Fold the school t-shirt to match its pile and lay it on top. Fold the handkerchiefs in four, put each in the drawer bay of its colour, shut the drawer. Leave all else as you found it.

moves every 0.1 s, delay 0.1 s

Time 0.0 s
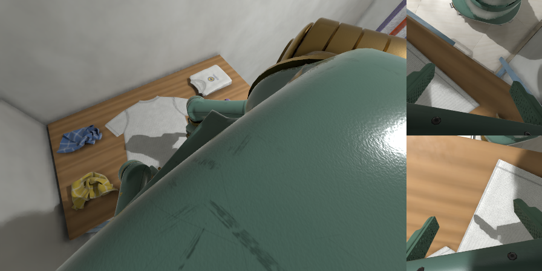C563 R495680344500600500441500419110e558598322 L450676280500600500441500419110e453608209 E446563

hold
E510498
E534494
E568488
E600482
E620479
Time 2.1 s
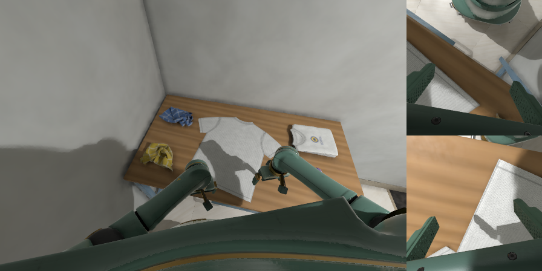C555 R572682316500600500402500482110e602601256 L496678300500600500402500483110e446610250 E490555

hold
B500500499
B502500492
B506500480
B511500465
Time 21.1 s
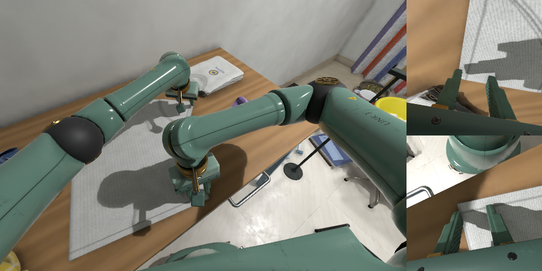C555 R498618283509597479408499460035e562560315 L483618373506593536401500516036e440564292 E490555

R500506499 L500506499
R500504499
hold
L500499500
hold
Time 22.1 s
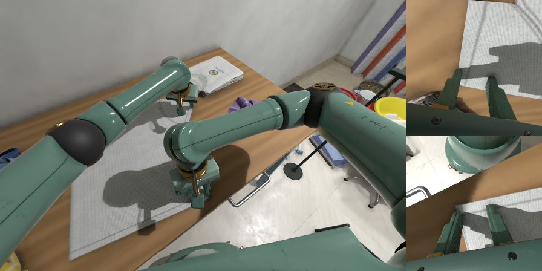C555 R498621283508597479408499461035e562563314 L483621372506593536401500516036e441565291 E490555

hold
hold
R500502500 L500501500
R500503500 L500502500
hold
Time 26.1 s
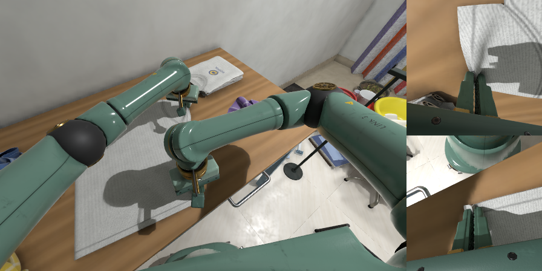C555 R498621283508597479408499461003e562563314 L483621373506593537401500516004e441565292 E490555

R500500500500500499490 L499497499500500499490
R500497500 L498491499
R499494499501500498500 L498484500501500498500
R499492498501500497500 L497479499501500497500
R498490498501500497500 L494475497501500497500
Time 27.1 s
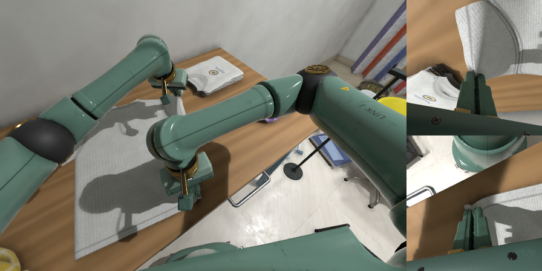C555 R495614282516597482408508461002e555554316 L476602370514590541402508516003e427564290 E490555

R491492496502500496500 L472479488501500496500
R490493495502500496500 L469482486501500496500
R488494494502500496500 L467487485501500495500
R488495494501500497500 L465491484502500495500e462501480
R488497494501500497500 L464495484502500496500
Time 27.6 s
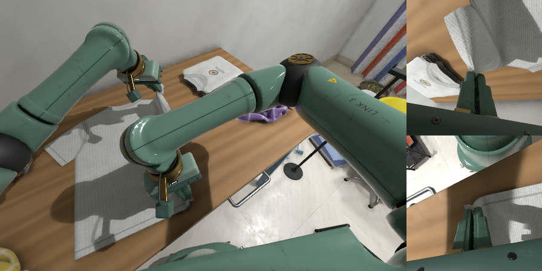C555 R490610279523596485409516461002e544549316 L460592363521587543403516517003e409564284 E490555

R488499493502500496500 L464498485501500496500
R488500494502500496500 L464501485501500495500
R488501495502500497500 L465505485501500495500
R489502496502500497500 L467509485502500496500
R489503496502500496500 L469513486502500496500
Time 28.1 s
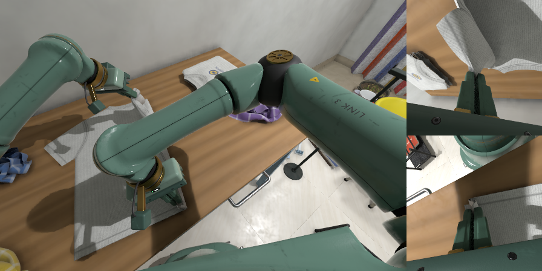C555 R484610277529595488410523462002e533545313 L441592355528584546404523517003e392566271 E490555

R490505495501500496500e482504492 L471517487502500496500
R490506495501500497500 L473520488502500495500
R492507497502500497500 L477522489502500495500
R494507497502500497500 L481523490501500496500
R495508497502500497500 L485524493501500497500
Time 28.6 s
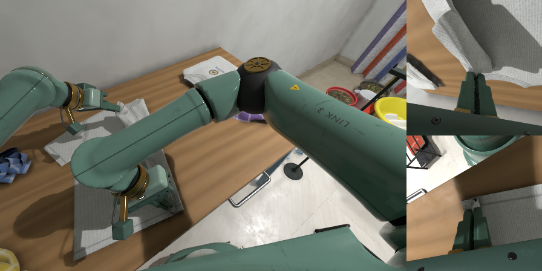C555 R479613274536593491412530463002e524546308 L427602348535580549406530518003e382571256 E490555

R497508498502500497500 L488524496502500496500
R498507498501500497500 L492523497
R499506498501500498500 L495520497501500497500
R500506499501500498500 L498516498501500498500
R500505499 L499512499501500498500
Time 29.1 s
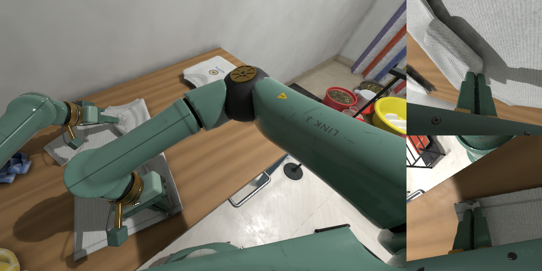C555 R477616274541591493414535464002e519547305 L422614346539577551408535519003e381575249 E490555

L500507499
R500500500 L500502499
hold
R500500500500500499500
hold
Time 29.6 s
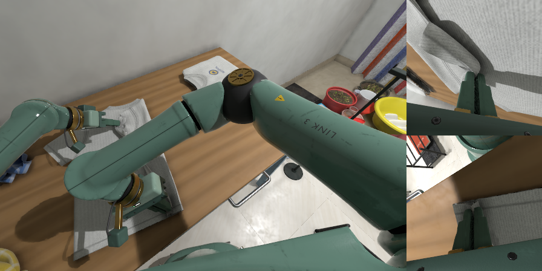C555 R477617274541591493414536464002e518548305 L422617346540576551409536519003e382577247 E490555

hold
hold
hold
L501499500
R501499499
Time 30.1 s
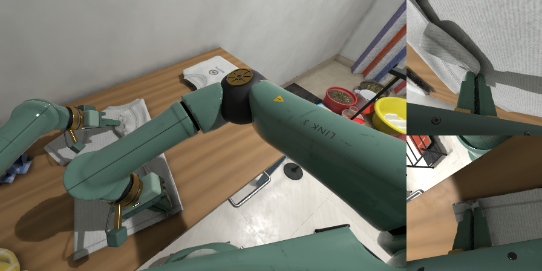C555 R477618274542590493414537464002e517548304 L422617346540576551409536519003e382577247 E490555

hold
hold
hold
R501499500 L502495500
R502498501 L503490501
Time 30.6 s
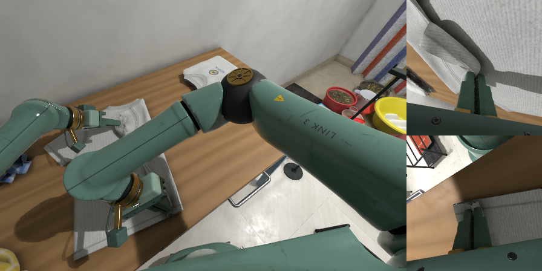C555 R477617273542590493414537464002e518548304 L422617346540576551409536519003e382577248 E490555

R503496501 L505486501
R503495501 L507485502
R504494501 L509484503
R505494501 L511483505
R506494502 L514483506
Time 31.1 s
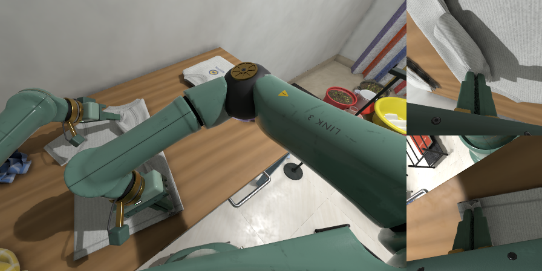C555 R479615274542591493414537464002e519546306 L425609347540576551409536519003e382575250 E490555

R507495503 L518483507
R508496503 L520484508
R509496503e508500504 L520485508
R506498502 L514491505
L506498501
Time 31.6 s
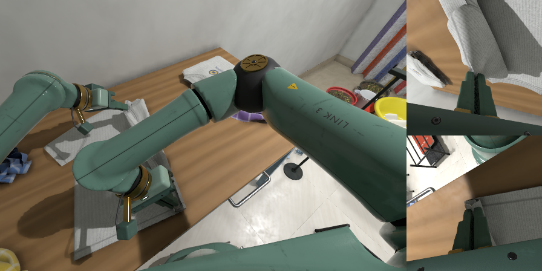C555 R482613276542591493414537464002e522545308 L435602352540576551409536519003e385573257 E490555

R499502499 L496506498
R497503498 L490513496
R496504498 L488517495
R496504498 L489518495
R497505498 L492518496
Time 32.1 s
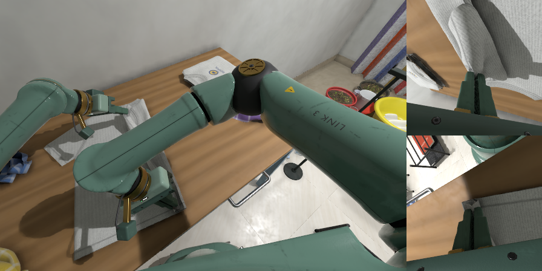C555 R481615276542590493415537464002e522546308 L431607350540576551409536519003e384575255 E490555

R498505499 L494517497
R498504499 L495515497
R499503498 L496513497
R499503498 L498511498
R499502499 L499508499
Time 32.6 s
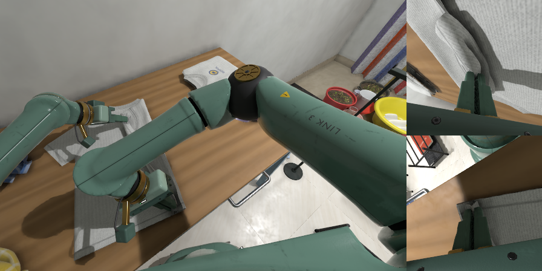C555 R480617275542590493414537464002e521548306 L428616349540576551409536519003e384578252 E490555

hold
L500501499
hold
hold
hold
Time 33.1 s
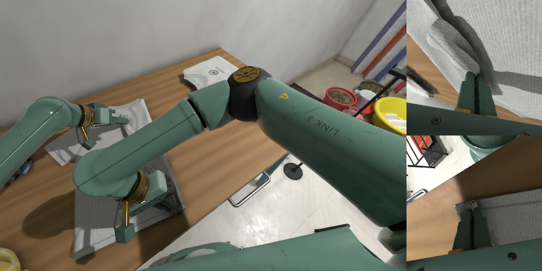C555 R480618275542590493414537464002e520548306 L428618349540576551409536519003e385578251 E490555

R501498500 L503491501
R502496501 L507481503
R504494501 L513473505
R505493501 L517469506
R505493502 L520469508
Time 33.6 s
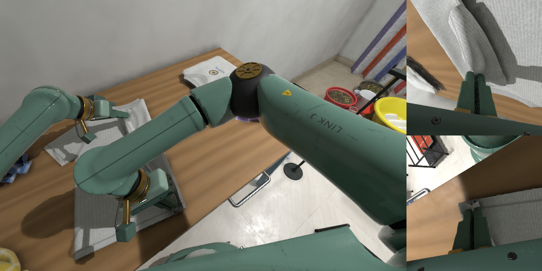C555 R481616275542591493414537464002e521547307 L432609350540576551409536519003e385576254 E490555

R506493503 L522471509
R507494503 L525474510
R508494502 L527476511
R509494503 L530478513
R510494504 L531480514
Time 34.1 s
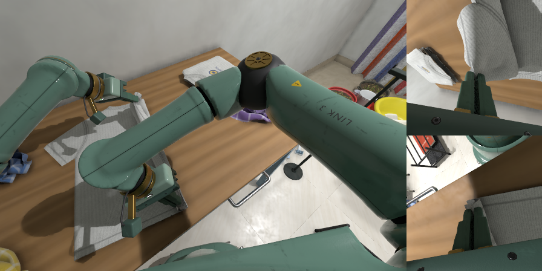C555 R484613277542591493414537464002e524544309 L444595356540576551409536519003e389572264 E490555

R509496503 L529485513
R507497502 L523489510
L513494505
L505498501
R500500500
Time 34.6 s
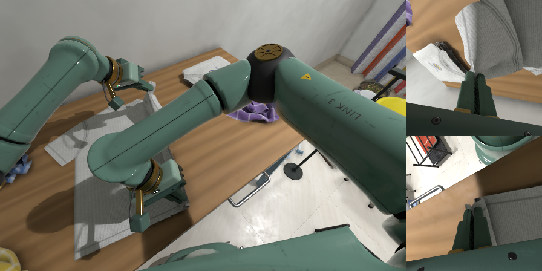C555 R488611278542590493414537464002e527542311 L456590361540576551409536519003e397569274 E490555

L500499499
hold
hold
hold
L499499499
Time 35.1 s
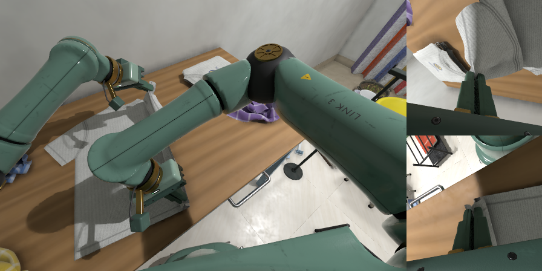C555 R488611278542590493414537464002e527542311 L456590361540576551409536519003e397569274 E490555

hold
hold
hold
hold
hold
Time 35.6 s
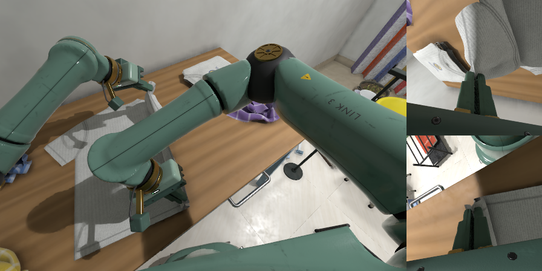C555 R488611278542590493414537464002e527542311 L456590361540576551409536519003e397569274 E490555

R499500499e500504500 L497501498
R497500498 L493503496
R495501497 L487507494
R494501497 L483510493
R493504497 L479514490
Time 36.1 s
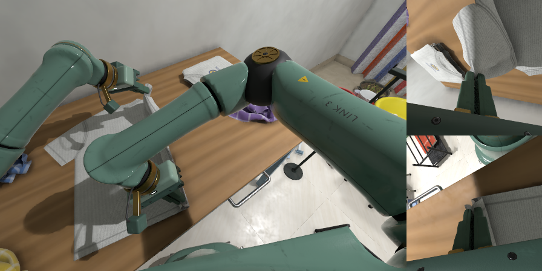C555 R486611278542590493415537464002e526543310 L452592359540576551408536519003e395570272 E490555

R493505496 L478518489
R493506496 L477521489
R494506497 L477523489e491511479
R494506497 L478524489
R494505497 L478524490
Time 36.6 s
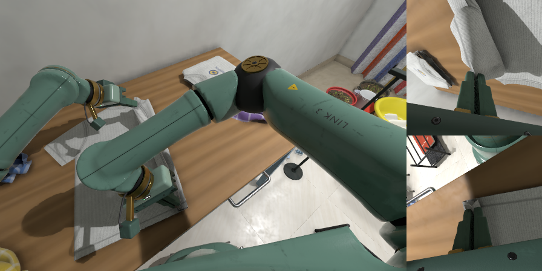C555 R483615276542590493415537464002e523545308 L440603354541576551409536519003e389574262 E490555

R495505497 L480526492
R496505498 L483526493
R497505498 L488523494
R498504498 L491517496
L495509498
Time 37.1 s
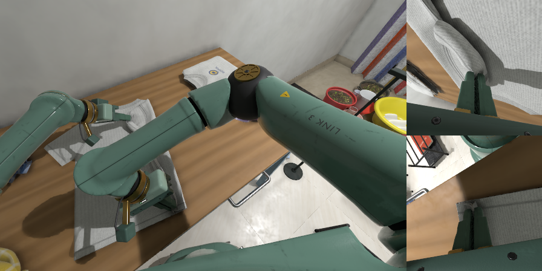C555 R480617275542590493415537464002e520548306 L431616350540576551409536519003e386578253 E490555

hold
hold
hold
hold
R499500499500500500521 L499499499500500500521
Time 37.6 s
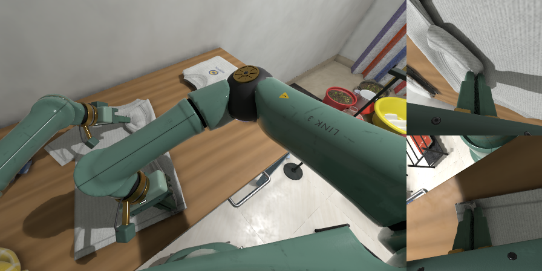C555 R480618275542590493414537464002e520548306 L430617350540576551409536519003e386579253 E490555

R497499498 L497498498
R496498497 L496498497
R496497498 L497498498
R497497498 L498498498
R497498498 L497498498
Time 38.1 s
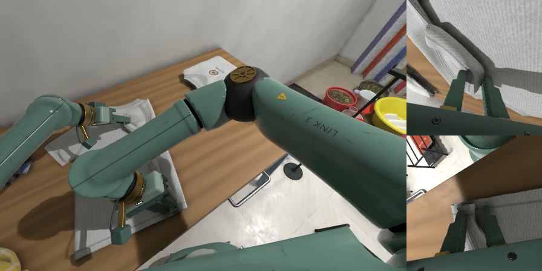C555 R478617274542590493415537464023e519548305 L429617349540576551409536519024e385579252 E490555

hold
hold
hold
hold
hold
